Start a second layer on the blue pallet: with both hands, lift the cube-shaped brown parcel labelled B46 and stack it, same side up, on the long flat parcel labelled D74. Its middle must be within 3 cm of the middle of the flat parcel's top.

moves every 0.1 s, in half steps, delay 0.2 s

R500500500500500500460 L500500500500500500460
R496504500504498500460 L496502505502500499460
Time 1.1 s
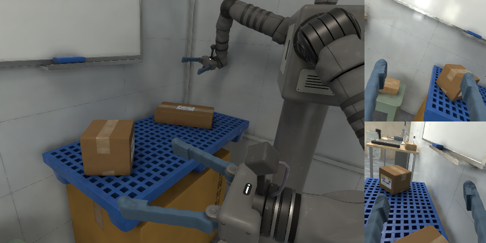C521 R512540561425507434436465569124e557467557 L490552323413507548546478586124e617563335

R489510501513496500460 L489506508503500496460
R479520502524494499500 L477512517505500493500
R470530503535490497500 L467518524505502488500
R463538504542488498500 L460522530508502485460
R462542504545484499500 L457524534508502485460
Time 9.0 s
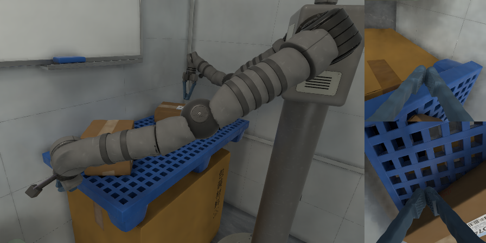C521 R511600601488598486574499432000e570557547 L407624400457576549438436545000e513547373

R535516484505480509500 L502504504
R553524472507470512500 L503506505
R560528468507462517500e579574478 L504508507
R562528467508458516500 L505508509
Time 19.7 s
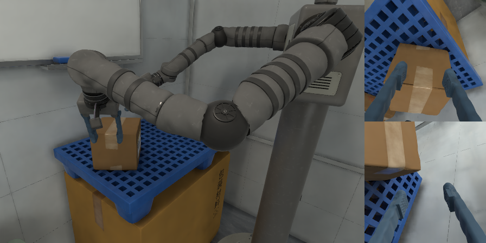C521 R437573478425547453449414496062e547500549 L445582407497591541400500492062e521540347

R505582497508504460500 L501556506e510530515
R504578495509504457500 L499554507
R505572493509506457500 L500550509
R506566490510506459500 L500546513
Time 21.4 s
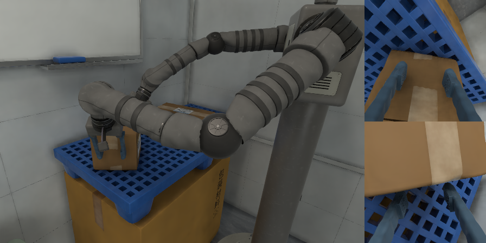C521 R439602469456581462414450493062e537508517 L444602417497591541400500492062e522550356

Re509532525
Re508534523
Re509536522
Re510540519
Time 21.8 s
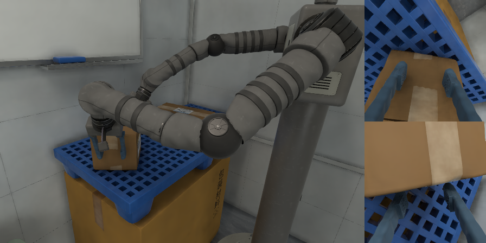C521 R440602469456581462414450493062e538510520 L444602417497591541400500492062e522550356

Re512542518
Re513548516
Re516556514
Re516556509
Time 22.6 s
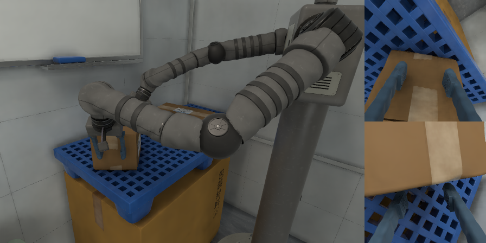C521 R440601468456581462414450493062e541520524 L444602417497591541400500492062e522550356

Re521562484
Re521562475
Re519552472
R498500501e518550466
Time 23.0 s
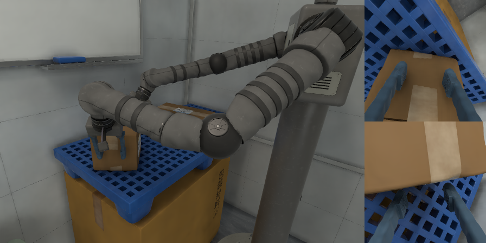C521 R440601468456581462414450493062e545533523 L444602417497591541400500492062e522550356

Re522558452
Re525560444
Re519546447
Re516534449
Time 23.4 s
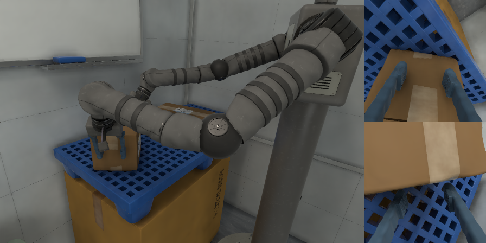C521 R439601468456581461414450493062e547539519 L444602417497591541400500492062e522550356

hold
R500502500
hold
hold
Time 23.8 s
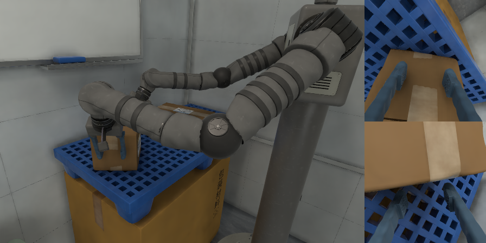C521 R439601469456581462414450493062e550546511 L444602417497591541400500492062e522550356

hold
R500500491 L499500507
R501500481 L499502514
R502500474 L500502521
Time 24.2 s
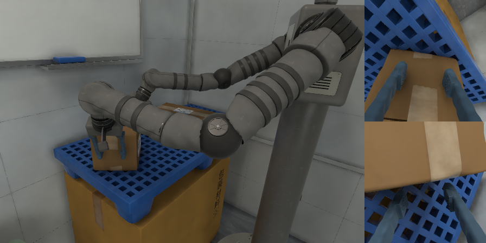C521 R439602469456581462414450493062e550546511 L444602417497591541400500492062e522550356

R502498474500498500500 L500498521
R500486475 L501486522
R500470475 L501470522
R500454475 L501456522
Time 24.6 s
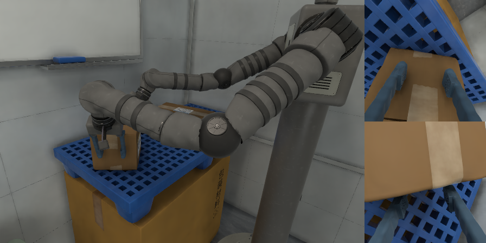C521 R440601467456582463414450493061e550546510 L444602418496591540400500492062e522550357

R502442474 L501446520503500501500
R502456474 L501458520
R502472474
hold
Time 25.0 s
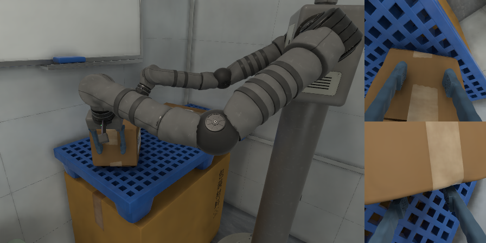C521 R439597468456582464414450493061e550546510 L444597418497592539400500491062e521548356

hold
hold
R509482482496500500500 L505484527504502500500
R516470492497502499500 L508472536504504500500
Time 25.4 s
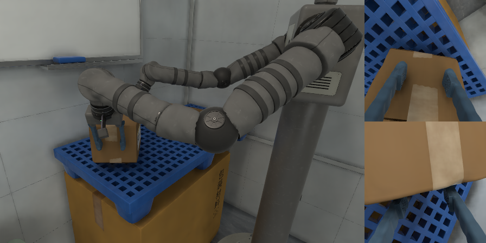C521 R439594467456582464414450493061e550545510 L444594418497592539400500491062e520546356

R530452514497508499500 L517454557504508500500
R545440533498512501500 L525444577504512500500
R558436550498516501500 L533438596505518502500
R567438562496516502500 L539440608504520500500e470476529
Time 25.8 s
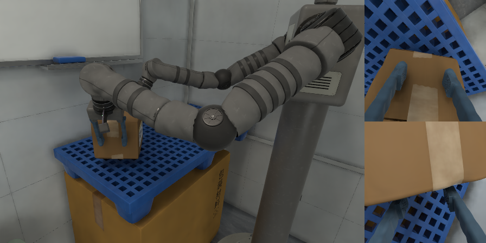C521 R442590471455583467413450495061e551547513 L445590422498592539400500494062e519545356

R572446568496518500500 L543446615504522500500e468474537
R574452572496518500500 L548454620504522498500
R578460574496520500500 L549460621504522498500
R576464575496520500500 L549466623504522498500
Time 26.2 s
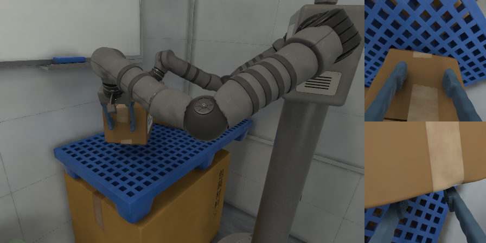C521 R453581485451583473414450504061e559556522 L451581436501592539400499504062e515541360

R577468577496520500500 L550470625505522497500
R577470577496520500500 L551474627505524497500
R578474579496520500500 L553478630505524497500
R578478579496520502500e561530542 L553480630504524498500
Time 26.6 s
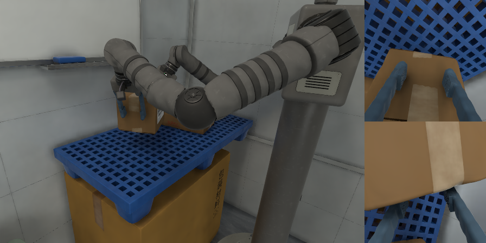C521 R465576501448583481414450514061e568563532 L458577453506592538401500516062e510539368

R576482580496520502500 L556482631504524498500
R578484579496522502500 L557484633504524498500e481484592
R578486579496522502500 L557484633505524497500e484482594
R576486580496522502500 L558486635505524497500
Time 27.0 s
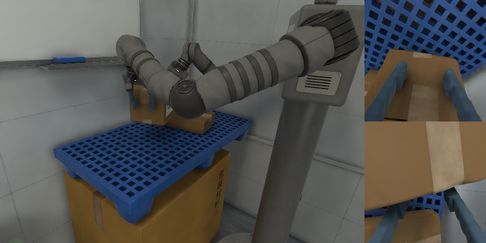C521 R479573518446583488417450524061e578567541 L465574471510592537404499528062e507537381

R576488580496522502500 L560490634503524496500
R576492580496522502500 L561492635503526496500
R576494580495522503500 L561494637503526496500
R577496581495524503500e576510537 L564496638504526498500
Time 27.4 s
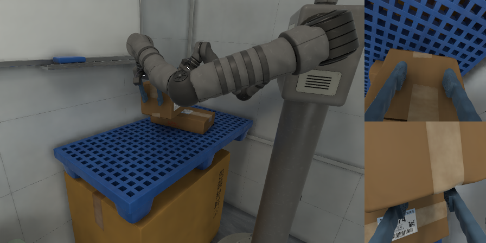C521 R492572535445584496421450535061e590570550 L472573489515592536409500541062e504534395

R576498580496524502500e570520508 L564498638504526498500
R575502578496526502500e560532482 L564502638504528498500
R573508574496526502500e553538463 L562506635503528496500
R567514566496526502500e550536462 L559512627503528496500
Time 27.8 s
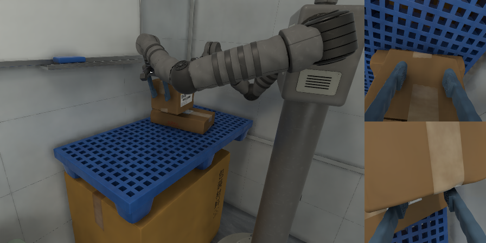C521 R506572551446584504427450546061e603571557 L480573509520592533415500553062e505530413

R552516547496524502500e541530467 L551514604503524496500
R534516525497518504500e532522474 L540514576504520498500
R514510506e517514482 L531510549
hold
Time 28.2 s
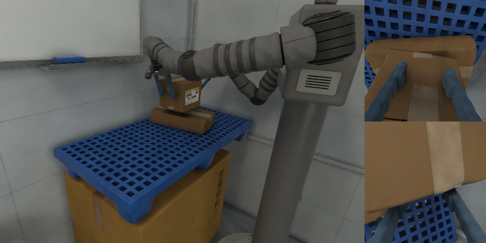C521 R517574564447584513434450556062e612576553 L486575526525592529424500565062e510524433

R493500488
hold
R489498483495500503500
hold
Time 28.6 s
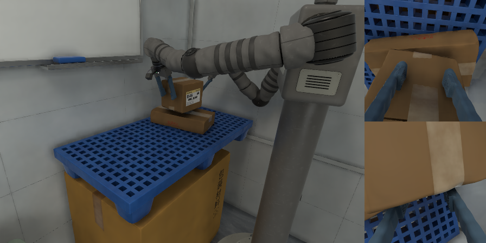C521 R519575566448584515436450558062e615578551 L486577529526592529426500567062e513522439

hold
hold
R492506484 L522506516
R494518485 L523516517
R494528485 L525526516
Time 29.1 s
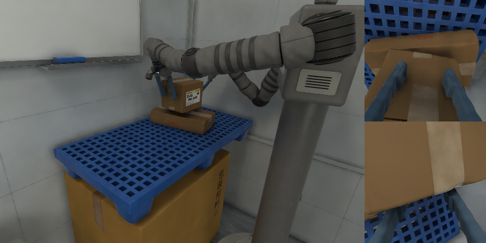C521 R519576566448584515436450558062e614578551 L486577529526592529426500567062e513522439

R494532485 L523530517
R492528484 L522526516
R492522484 L522522516
R489512483 L519512515
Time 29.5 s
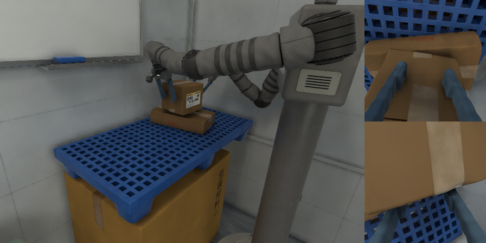C521 R520580566448584515436450558062e617579549 L487580529526592528426500567062e513524439

R489504483
hold
L517504516503502496500
hold
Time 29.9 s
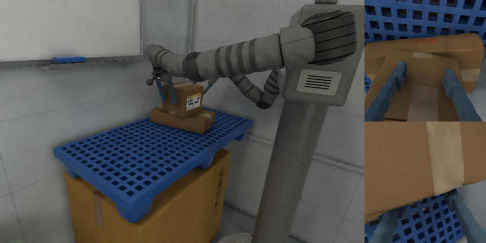C521 R520582566448584515436449558062e619580548 L487583529526592529426500567062e514525439

hold
hold
R497498499 L508498502
R503496519497500504500 L496496488
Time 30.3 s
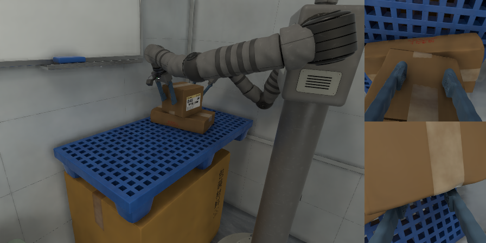C521 R520583566448584515436450558062e619580548 L487583529526592529426500567062e514526439

R499488550508508502500e493498504 L481484474
R494476582519518501540e464504483 L465470460502500499540
R477466598527524499540e426508458 L454448452500500500540
R465458605529526498540e399504447 L455434449500500500540
